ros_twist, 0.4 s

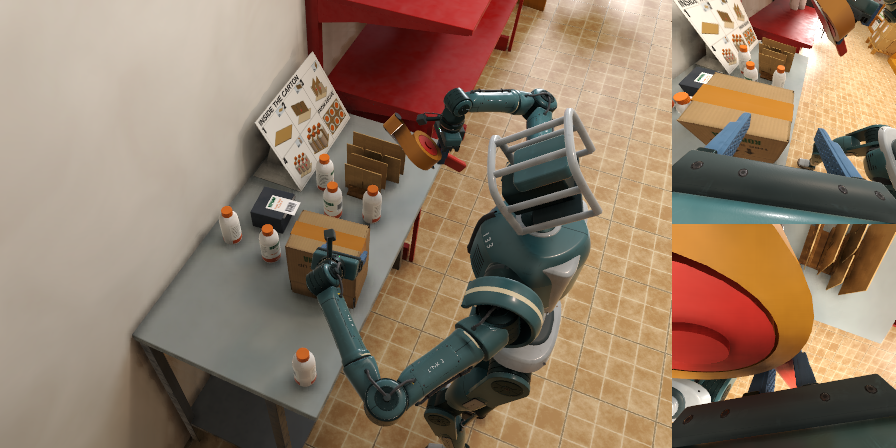R 334 -331 1140, 10 5 -99, 51 -86 1, 22. L 455 121 1169, 7 -83 -55, -100 -8 0, 88. Base. Camera 107 982 2432, 25 -58 -78, -92 -39 -1

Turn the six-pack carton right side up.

right_twist: {linear: {x: 0.000, y: 0.000, z: 0.000}, angular: {x: 0.00, y: 0.00, z: 0.00}}
right_gripper: {position: 0.000}
left_twist: {linear: {x: 0.000, y: 0.000, z: 0.000}, angular: {x: 0.00, y: 0.00, z: 0.00}}
left_gripper: {position: 0.088}
cmd_vel: {linear: {x: 0.071, y: -0.034}, angular: {z: 0.000}}
